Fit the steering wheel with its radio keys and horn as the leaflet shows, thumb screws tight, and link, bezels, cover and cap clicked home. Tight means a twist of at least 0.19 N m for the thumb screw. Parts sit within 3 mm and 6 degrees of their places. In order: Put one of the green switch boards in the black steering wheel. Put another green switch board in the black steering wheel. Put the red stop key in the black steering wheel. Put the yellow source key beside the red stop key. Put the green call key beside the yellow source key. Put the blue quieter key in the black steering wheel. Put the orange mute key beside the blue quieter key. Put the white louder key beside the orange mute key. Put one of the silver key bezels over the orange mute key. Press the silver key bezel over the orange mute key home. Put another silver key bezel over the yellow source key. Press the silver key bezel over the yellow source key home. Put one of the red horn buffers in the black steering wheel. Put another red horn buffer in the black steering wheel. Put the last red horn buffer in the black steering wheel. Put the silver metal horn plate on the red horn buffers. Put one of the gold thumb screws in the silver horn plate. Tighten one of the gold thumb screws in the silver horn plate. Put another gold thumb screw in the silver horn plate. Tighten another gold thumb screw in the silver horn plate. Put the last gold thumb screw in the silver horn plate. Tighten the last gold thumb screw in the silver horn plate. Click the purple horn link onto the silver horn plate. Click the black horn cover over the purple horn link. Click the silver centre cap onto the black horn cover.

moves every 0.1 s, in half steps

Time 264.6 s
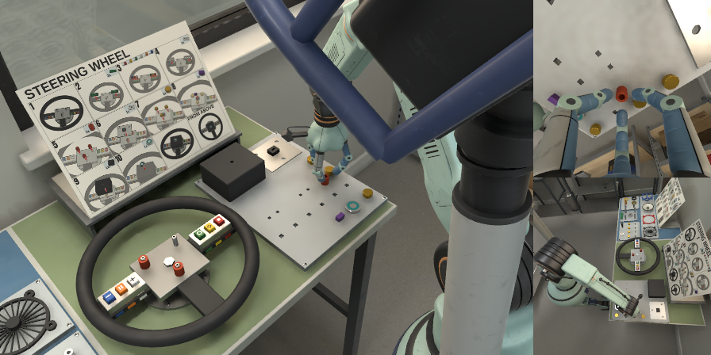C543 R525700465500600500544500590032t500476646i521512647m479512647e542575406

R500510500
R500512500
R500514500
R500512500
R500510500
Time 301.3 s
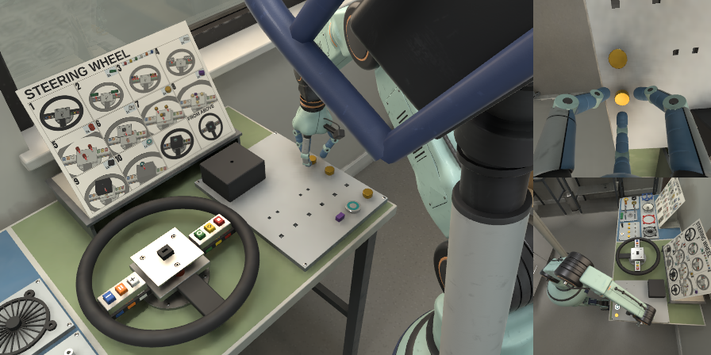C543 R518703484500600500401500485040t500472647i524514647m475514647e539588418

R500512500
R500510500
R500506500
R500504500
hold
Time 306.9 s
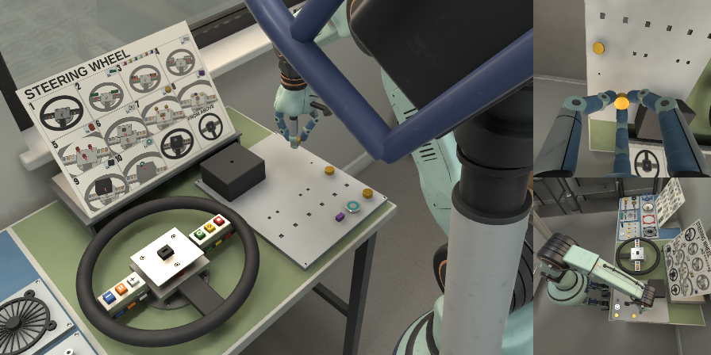C543 R506681472500600501409500459019t500482646i515508646m485508647e538575404

R458498460497466500500
R458500460500468500500
R459500462500468500500
R459498462500466500500
R459498459499466501500
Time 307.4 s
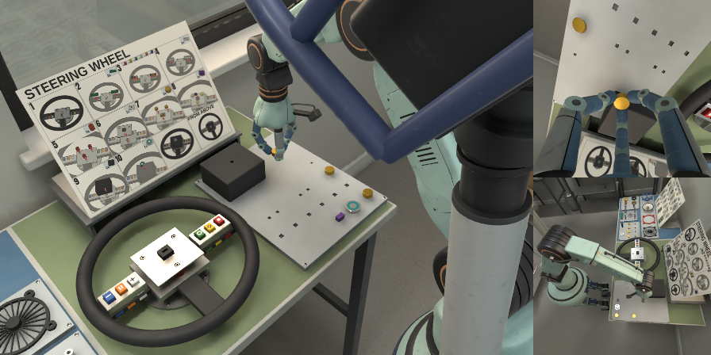C543 R495681461500600500426500433019t500482646i515508646m485508647e534573399

R459500459499466501500
R458500460500466500500
R458500460500468500500
R459500459500468500500
R459500459499466501500
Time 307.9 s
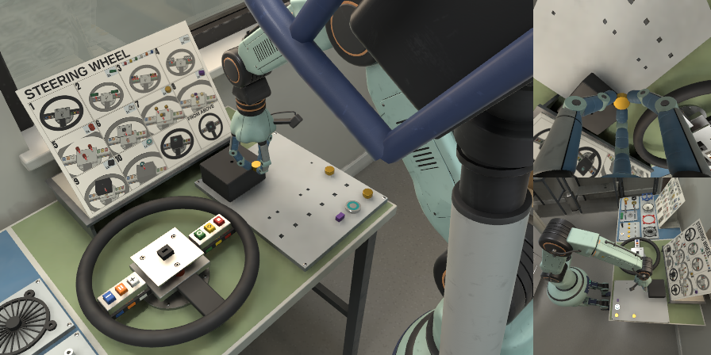C543 R484681451500600500448500415019t500482646i515508646m485508647e530572394

R459500462499466501500
R459500462500468500500
R459500462500468500500
R458500460500466500500
R458500460499466501500i489495495
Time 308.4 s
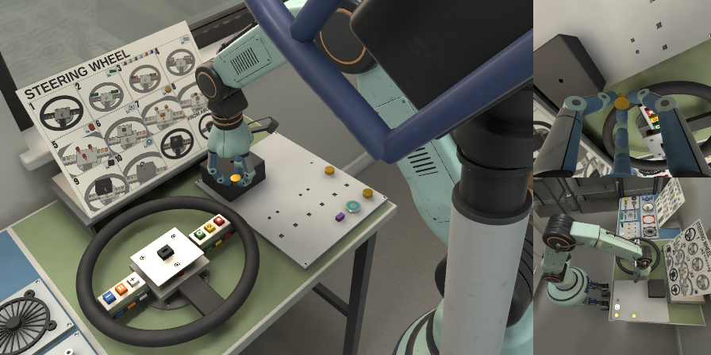C543 R472681440500600500480500402019t500482646i515508646m485508647e526572390

R456500459499466501500
R459500459501468501500
R459500459501468501500
R458500460500466500500
R458500460500466500500
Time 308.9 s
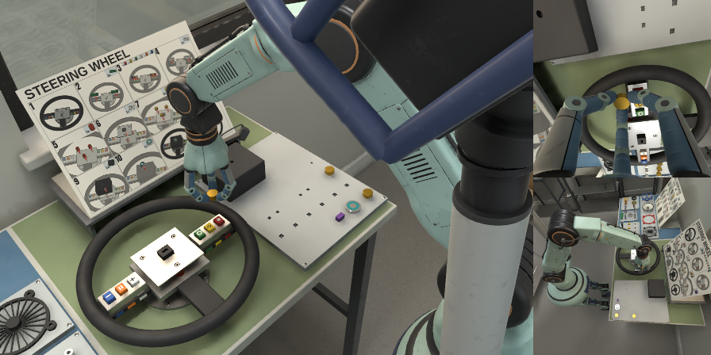C543 R460681429500600501512501401019t500482646i515509646m485508647e521572386

R459500462499466501500
R458500460499466501500
R458500460500466500500
R459500462500468500500
R459500462500468500500
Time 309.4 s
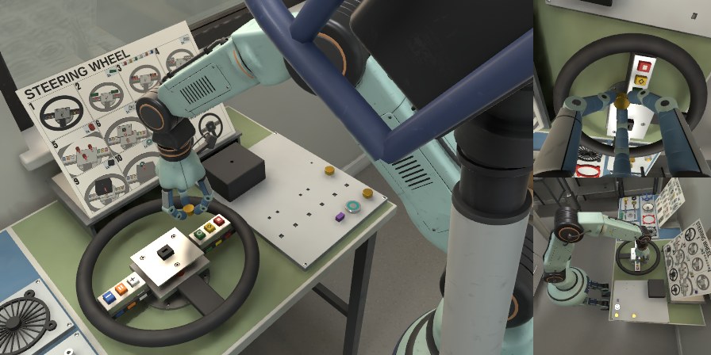C543 R449681418500600500542500409019t500482646i515509646m485508647e516574382

R460500460500466500500
R460500460499466501500
R458500460499466501500
R458500460500468500500
R456502459500468500500
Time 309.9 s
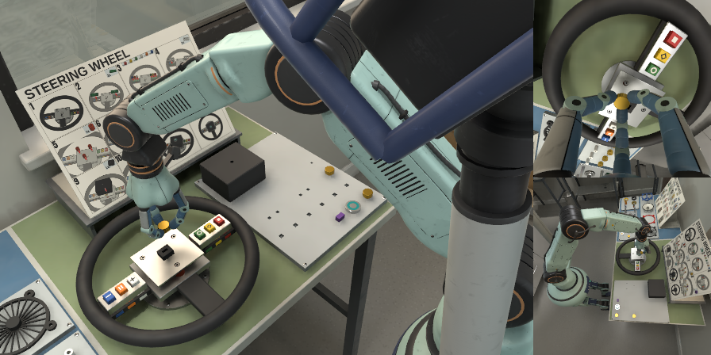C543 R438681407500600500568500427019t500482646i515509646m485508647e510578379

R459502462500468500500
R462500465499470501500
R469498469499474501500
R477506475500480500500
R481514482501488501500
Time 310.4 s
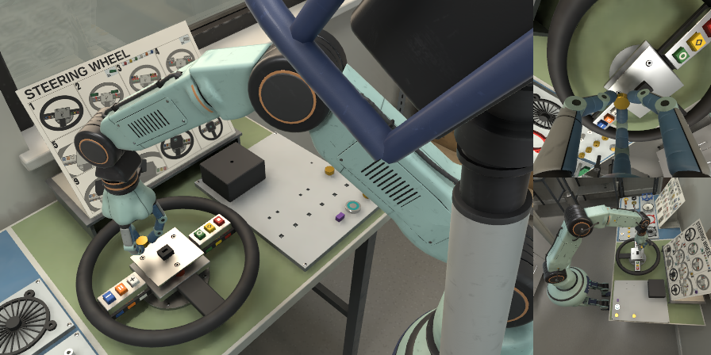C543 R429682399500600500583500445019t500482646i515509646m485508647e504582376

R489520491501494501500
R496522496
R500518497
R499510499
hold
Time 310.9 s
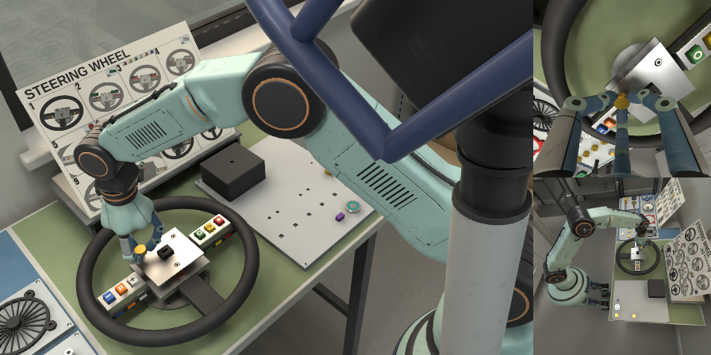C543 R428687398500600501584501446019t500482646i515509646m485508647e502584375

hold
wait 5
R501500499499500501500
R500502497i490494495
hold
R500502500
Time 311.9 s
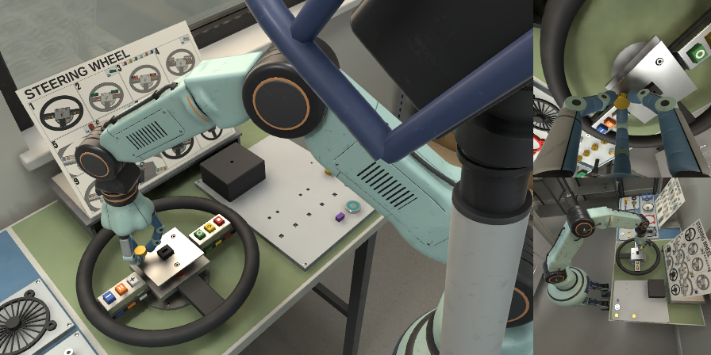C543 R428687397499600500584501446019t500482646i515508646m485508647e502584375

R500502500
R500504500
hold
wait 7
R501502499
hold
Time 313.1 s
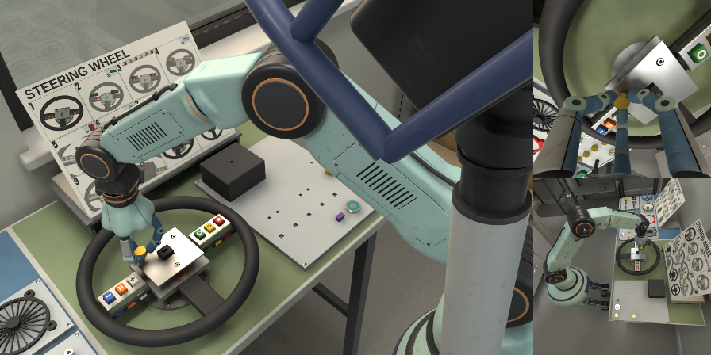C543 R428688397499600500584501446019t500482646i515508646m485508647e502584375

R500502500
R500502500
R500502500
hold
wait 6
R500502500500514500500
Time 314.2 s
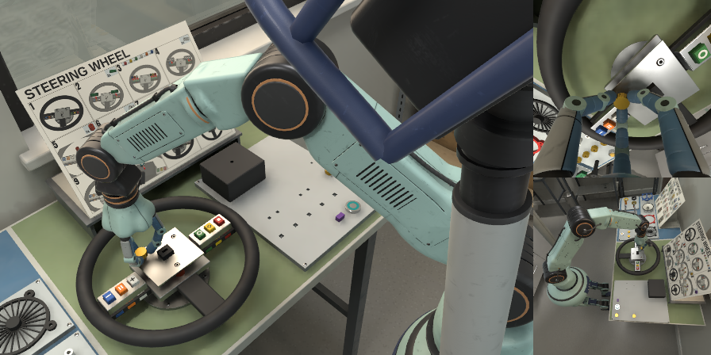C543 R428688397499600500584501446019t500482646i515508646m485508647e502584375

R500502500500532500500
R500502500500548500500
R500502500499562501500
R500502500497570500500
R500502500499572499500
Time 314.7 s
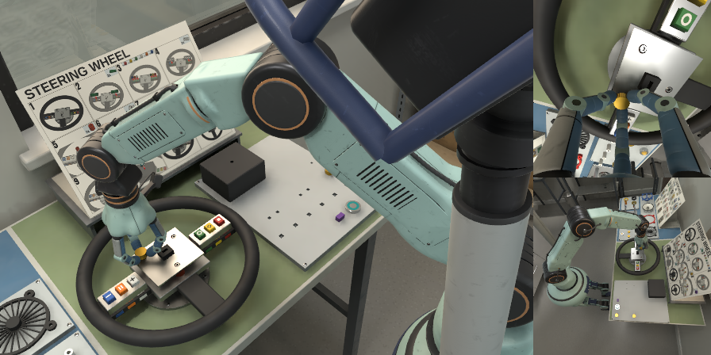C543 R428688397499600500551500414019t500482646i515508646m485509647e502584375

R500502500500570500500
R501502499500570500500
R503502500499570499500
R501502501499570499500
R500502500500570500500
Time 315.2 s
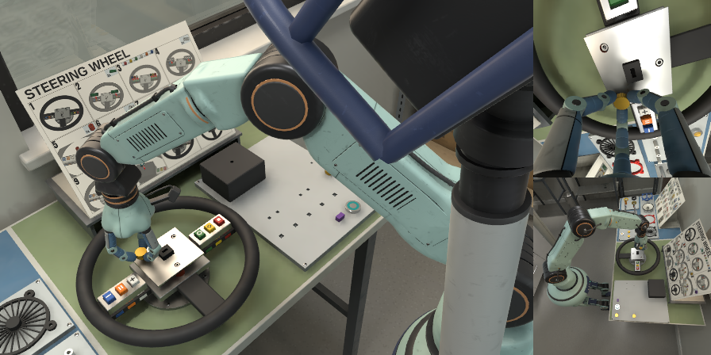C543 R428688397499600500489500401019t500482646i515508646m485509647e502584375

R501502499500570500500i489495495m510492494
R503502500499556501500
R501502501497540500500
R501502501499520499500
hold
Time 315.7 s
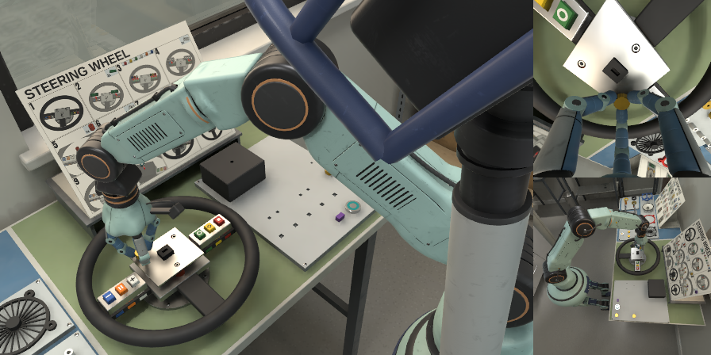C543 R428688397499600500447499415019t500482646i515509646m485508647e502584376

hold
R501502499500500500500
hold
hold
Ri491494496m512493494
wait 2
R501502501500516500500
R500502500500534500500
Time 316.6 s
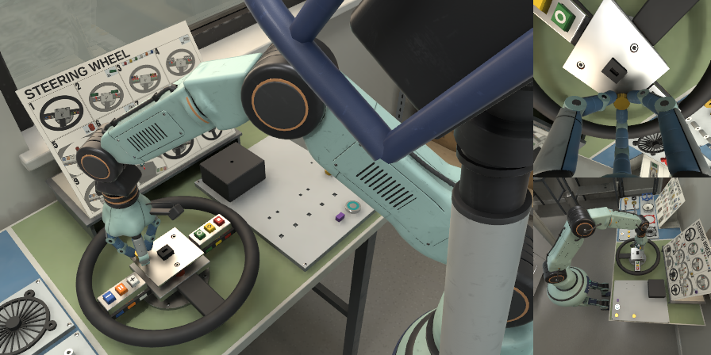C543 R428688397499600500442499418019t500482646i515508646m485509647e502584375

R500502500500554500500
R500502500499570499500
R500502500499578499500
R500502500499580501500i490495495
R501502499499578501500
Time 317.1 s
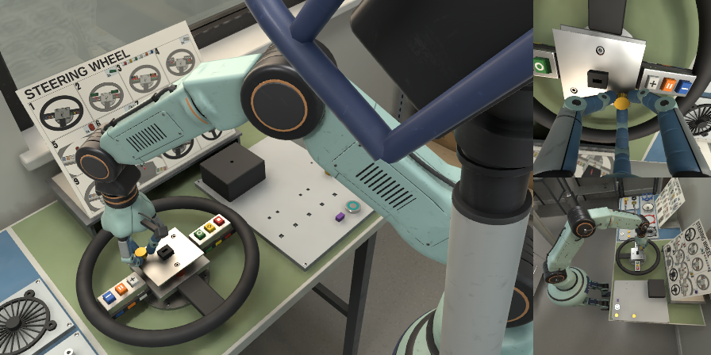C543 R428688397499600500405499468019t500482646i515508647m485509647e502584376

R501502499500578500500
R500502500499578499500
R500502500499580499500
R500502500500578500500
R500502500499578501500
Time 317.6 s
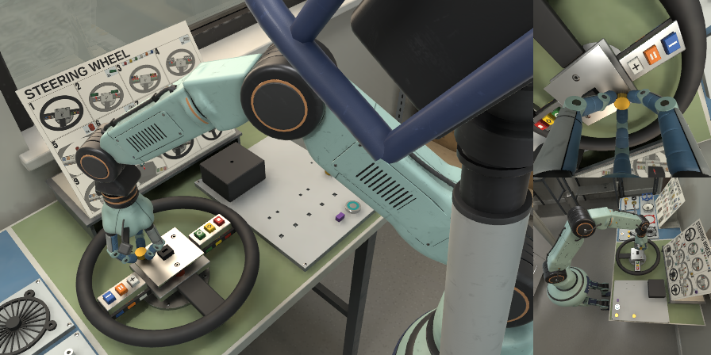C543 R428688398499600500406499533019t500482646i515508646m485509647e502584375

R500502500499578501500
R500502500499578499500
R500502500499578499500
R500502500500578500500
R501502499500578500500
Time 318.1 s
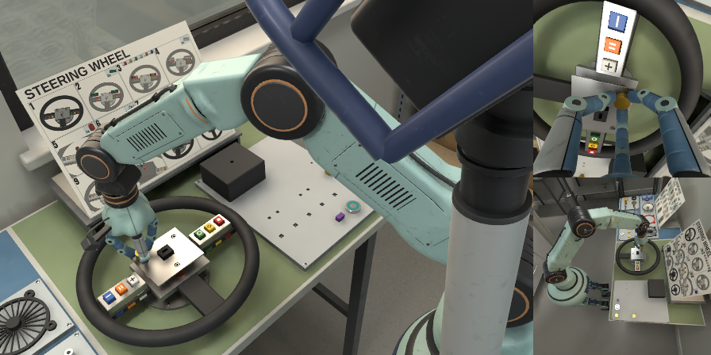C543 R428688398499600500459500591019t500482646i515508646m485509647e502584376

R500502497499578501500
R499502499499578501500
R500502500500578500500i488495494m510492494
R500502500499580499500
R499502499497578500500
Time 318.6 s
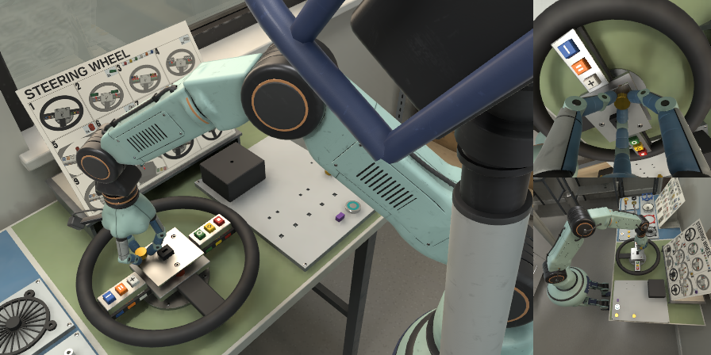C543 R428688398499600500530500595019t500483646i515509646m485509646e502584376

R499500499499578501500
R501500499500578500500
R501500499500578500500
R499500499500578500500
R499500499499578499500
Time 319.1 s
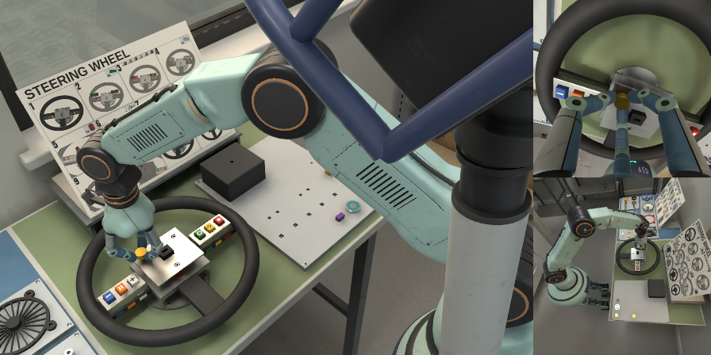C543 R428688398499600500586501551019t500482646i515509646m485509646e502584375

R499500499497578500500
R500500500499562501500
R501500499500546500500
R499500499500524500500
R499500499500508500500
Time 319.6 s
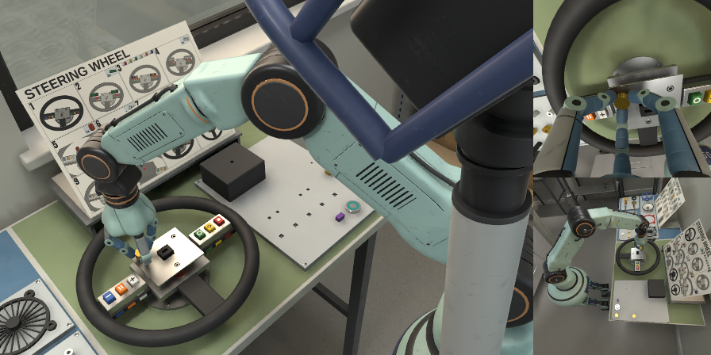C543 R428688398499600500600501503019t500482646i515509646m485508646e502584376

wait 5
Rt500504499i494497498m505497498
Rt500499500i499500500m501500500
Rt500498500i502501500m498501500
Rt500497500i502501500m497501500
R500502500
Rt500499500
